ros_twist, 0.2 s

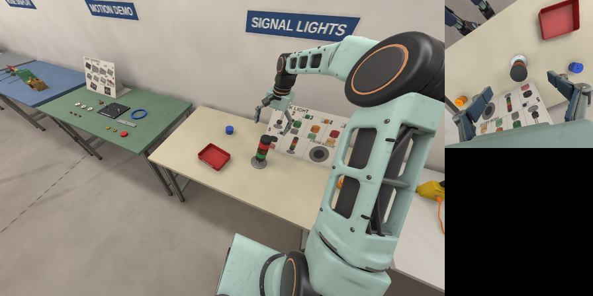R 579 157 288, -1 0 -100, 28 96 -1, 132. Base. Camera -8 164 762, 61 25 -76, 38 -93 0

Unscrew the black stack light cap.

twist: {linear: {x: -0.002, y: -0.002, z: -0.048}, angular: {x: 0.00, y: 0.00, z: -1.80}}
gripper: {position: 0.097}
cmd_vel: {linear: {x: 0.000, y: 0.000}, angular: {z: 0.00}}
